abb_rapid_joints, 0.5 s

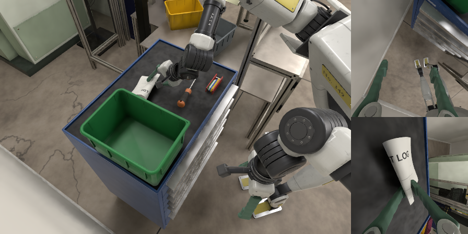R joints 148 23 -137 105 -74 -25 -58, 685 -393 29, 53 -50 -69, 50 -47 73, 6. L joints 150 27 -100 112 -84 26 152, 502 176 126, 0 0 -100, -38 -93 0, 124. Torso joints 410. Camera 748 313 780, -14 -54 -83, -97 22 1
T_ROB_R: MoveAbsJ [147.5,22.9,-136.9,105.0,-74.0,-24.9,-57.6], vmax, fine, tool0;
T_ROB_R: g_MoveTo 5.6;
T_ROB_L: MoveAbsJ [150.2,27.4,-100.0,112.1,-83.6,26.0,151.7], vmax, fine, tool0;
T_ROB_L: g_MoveTo 124.0;
Set_torso [410.0];

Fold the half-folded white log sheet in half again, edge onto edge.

T_ROB_R: MoveAbsJ [149.6,30.5,-131.4,97.6,-68.9,-4.1,-74.6], vmax, fine, tool0;
T_ROB_R: g_MoveTo 50.2;
T_ROB_L: MoveAbsJ [150.2,27.4,-100.0,112.1,-83.7,26.0,151.6], vmax, fine, tool0;
